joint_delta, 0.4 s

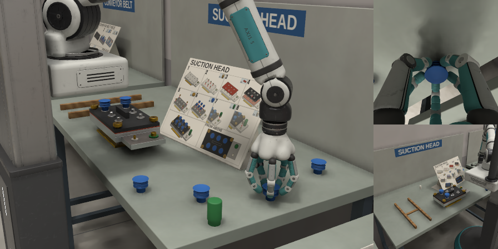R joints 49 54 99 0 27 49, 410 -398 34, 0 0 -100, -14 -99 0, 40, tips 0 -25 147, 26 -9 147, 17 24 146, -17 23 147, -28 -9 146. Torso joints 783. Base. Camera -300 -1115 526, 51 80 -31, 84 -54 0

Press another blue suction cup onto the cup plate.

R500487506499510497497t500503499i496502499m498498499r502498499l506502500 B500500500
